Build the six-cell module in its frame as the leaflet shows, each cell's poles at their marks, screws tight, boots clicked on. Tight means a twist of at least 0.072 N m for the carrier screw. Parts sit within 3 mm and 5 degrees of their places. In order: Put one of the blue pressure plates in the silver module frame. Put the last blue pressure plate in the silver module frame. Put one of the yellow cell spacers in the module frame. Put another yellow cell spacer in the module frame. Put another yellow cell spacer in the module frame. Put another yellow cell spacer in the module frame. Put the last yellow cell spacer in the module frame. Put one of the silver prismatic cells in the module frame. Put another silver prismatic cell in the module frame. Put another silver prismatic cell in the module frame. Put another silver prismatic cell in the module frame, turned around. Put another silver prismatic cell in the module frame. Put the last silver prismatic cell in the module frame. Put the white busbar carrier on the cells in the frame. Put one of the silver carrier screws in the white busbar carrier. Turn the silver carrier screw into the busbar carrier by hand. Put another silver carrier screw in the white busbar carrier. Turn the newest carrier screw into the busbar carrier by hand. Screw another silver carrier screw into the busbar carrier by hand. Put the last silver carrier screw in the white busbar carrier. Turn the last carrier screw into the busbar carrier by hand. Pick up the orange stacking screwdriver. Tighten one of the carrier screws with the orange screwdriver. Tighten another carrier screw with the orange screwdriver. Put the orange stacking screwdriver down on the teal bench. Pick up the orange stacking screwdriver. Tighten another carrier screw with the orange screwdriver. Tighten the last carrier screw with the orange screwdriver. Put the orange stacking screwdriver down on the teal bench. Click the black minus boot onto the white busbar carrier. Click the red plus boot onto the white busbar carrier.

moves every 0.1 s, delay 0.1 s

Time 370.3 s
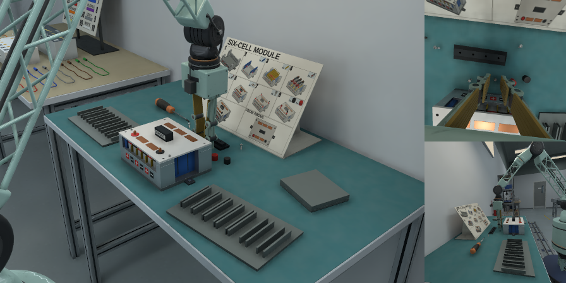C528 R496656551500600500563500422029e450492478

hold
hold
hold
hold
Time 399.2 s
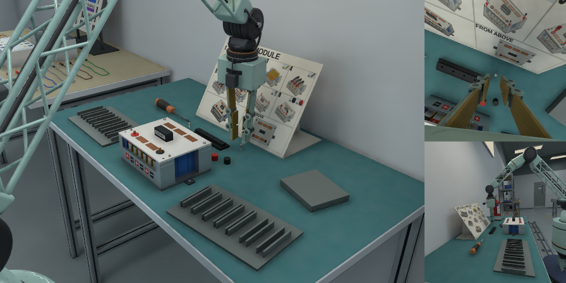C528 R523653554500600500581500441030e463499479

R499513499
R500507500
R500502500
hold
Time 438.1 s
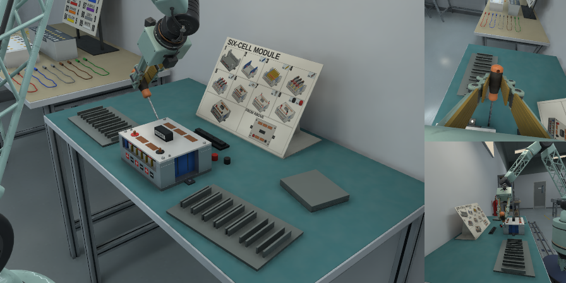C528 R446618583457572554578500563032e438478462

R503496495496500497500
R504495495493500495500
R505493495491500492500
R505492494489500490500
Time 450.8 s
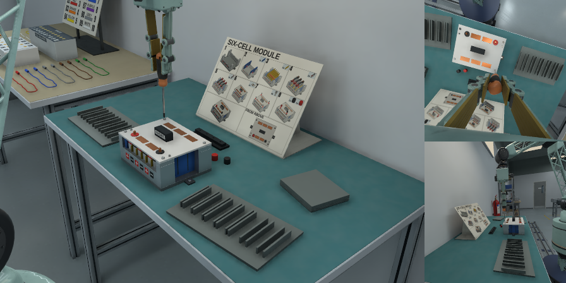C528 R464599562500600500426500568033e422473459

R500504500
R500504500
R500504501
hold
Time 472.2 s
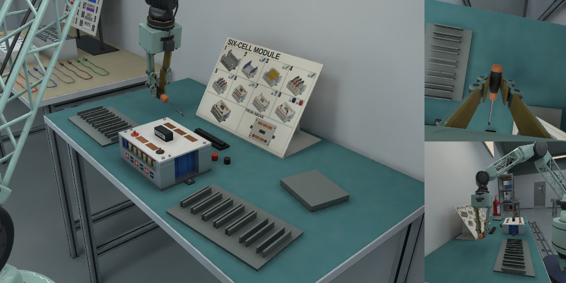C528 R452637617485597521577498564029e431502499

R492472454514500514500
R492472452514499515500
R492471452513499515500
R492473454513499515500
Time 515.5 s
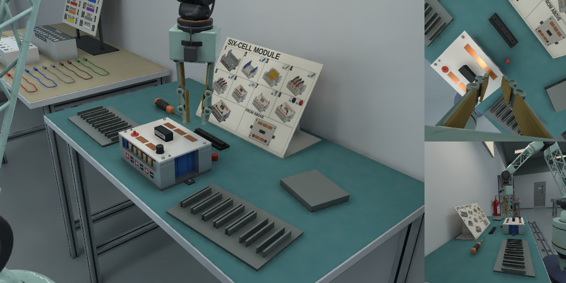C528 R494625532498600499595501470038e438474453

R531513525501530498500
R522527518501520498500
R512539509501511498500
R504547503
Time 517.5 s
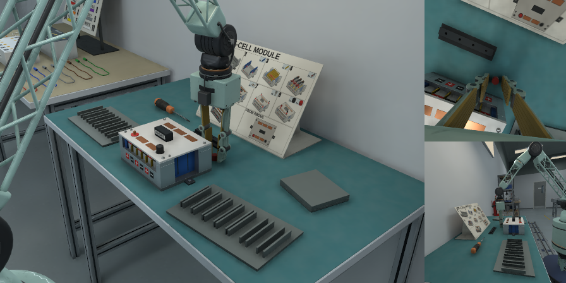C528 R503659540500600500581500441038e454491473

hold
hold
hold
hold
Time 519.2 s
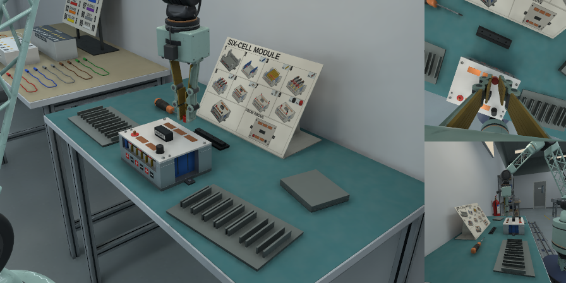C528 R477626538502600500581499441019e430472454

R446501496
R446502496
R449505496
R455508496
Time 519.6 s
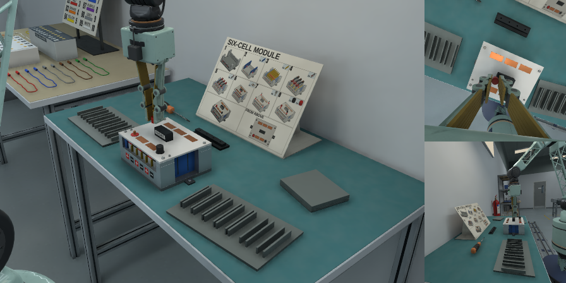C528 R455627536502600500581499441019e419469451

R468512498
R481513499
R493509500500500502500
R498504500
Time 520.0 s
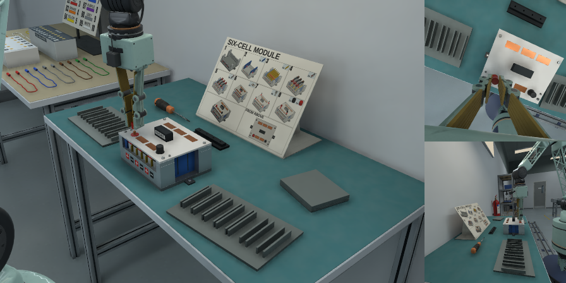C528 R446631536501600500581499441019e416469452

hold
hold
R500501500
R499501500
R499502500
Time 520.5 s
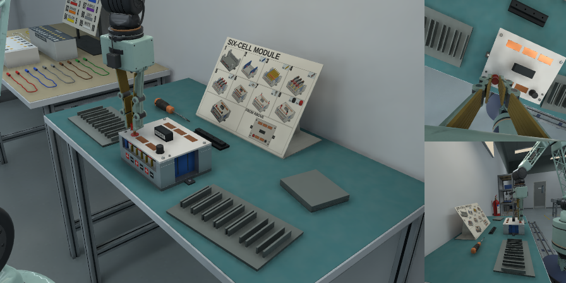C528 R446632536500600500581500441019e416469452

R499504499
R500505500
R500505500
R500504500
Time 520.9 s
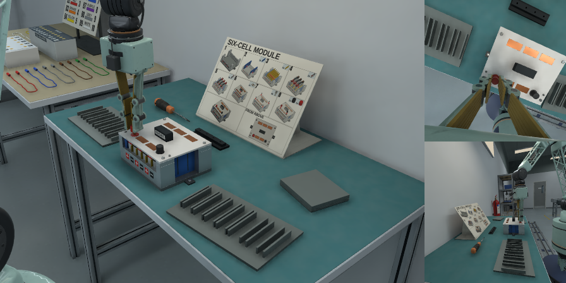C528 R445633536500600500581500441019e417470453

R500505500
R500504500
R500505500
R500504500
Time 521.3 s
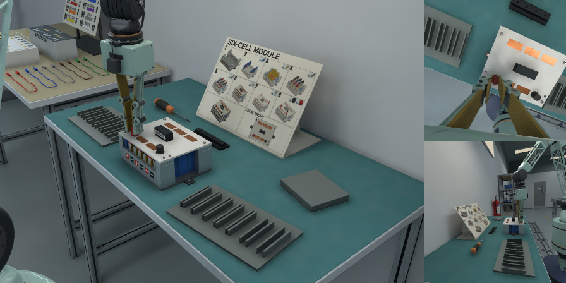C528 R446635536500600500581500441019e417470454

R500505500
R500506500
hold
hold
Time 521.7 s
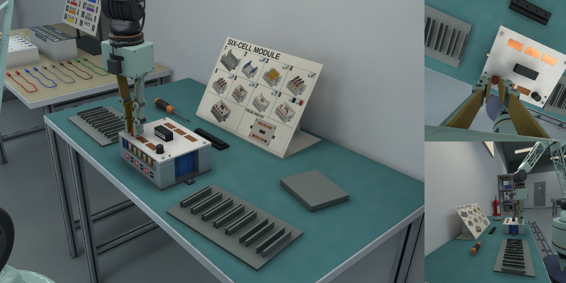C528 R446635536500600500581500441019e417470454

R500502500
R500500500
R500499500
hold
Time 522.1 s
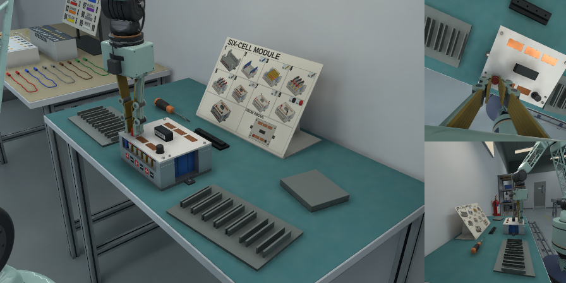C528 R446635536500600500581500441019e417470454

hold
R500499500500500500515
R500499500500500500511
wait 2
R501495500
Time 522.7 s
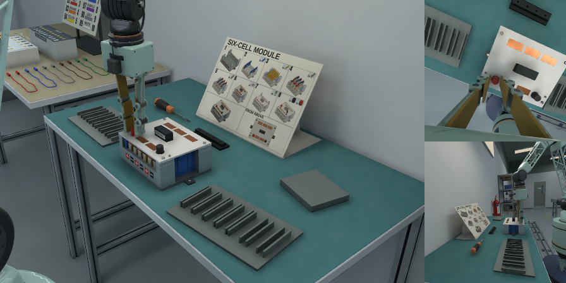C528 R446635536500600500581500441030e417470454

R503485500500501500500
R511475501500503500530
R524468503500506500500
R535467504499509500500
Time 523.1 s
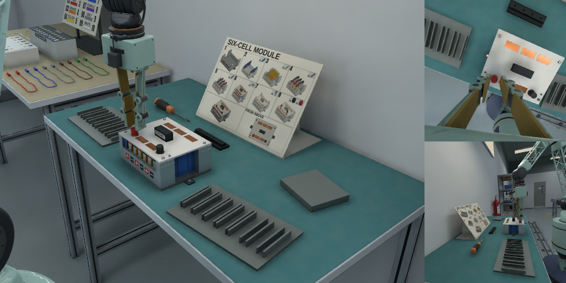C528 R449628536500600501579500439032e417468449

R542468504499510500500
R544472505500511500500
R544474504500511500500
R536479503499509499500
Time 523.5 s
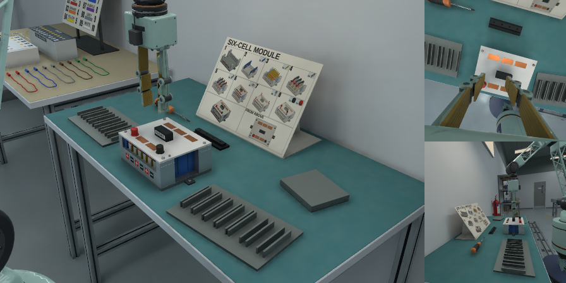C528 R466614538499600501569501428060e423468447

R527485502499506498500
R515492502499504498500
R507497501
hold
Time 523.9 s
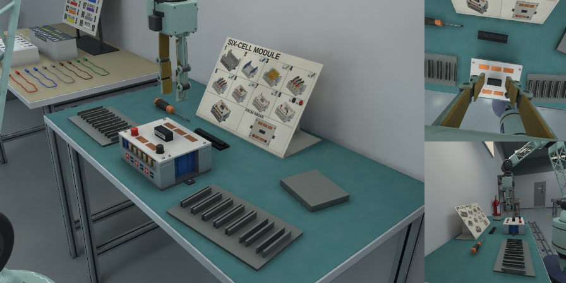C528 R476608539499600500563500422060e426469447

hold
R500500500
hold
hold
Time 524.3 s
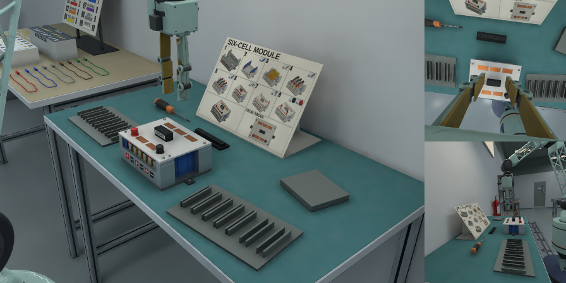C528 R476608539500600500563500422060e426469447

hold
hold
hold
hold
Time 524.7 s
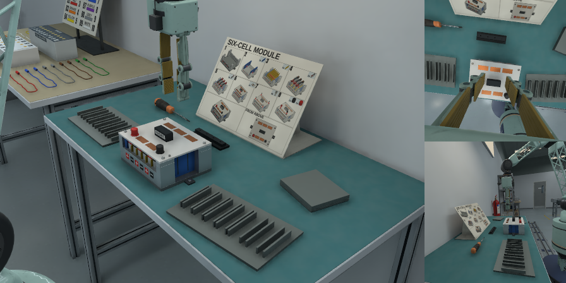C528 R476608539500600500563500422060e426469447

hold
hold
hold
hold
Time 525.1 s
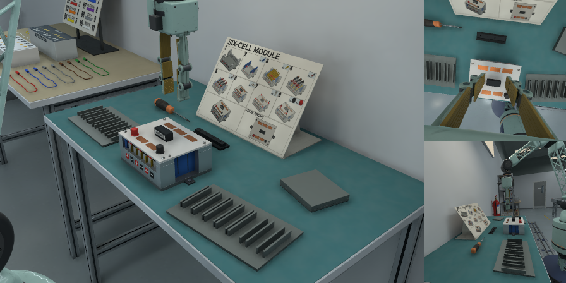C528 R476608539500600500563500422060e426469447

done
